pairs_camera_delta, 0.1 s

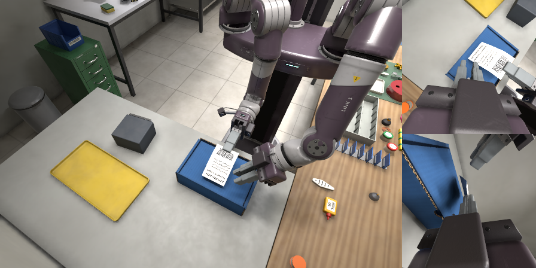R 85 48 684, -48 78 -41, -7 -49 -87, 0. L 108 120 601, -67 46 59, -2 -80 60, 16. Base. Camera 710, 0 -60 -80

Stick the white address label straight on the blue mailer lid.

R: position x=+0 y=+4 z=+6 rotation rx=-0.4 ry=-0.3 rz=+0.2 grip=-1 | L: position x=-9 y=-1 z=+6 | base forward=+0 left=+0 turn_left=+0.0
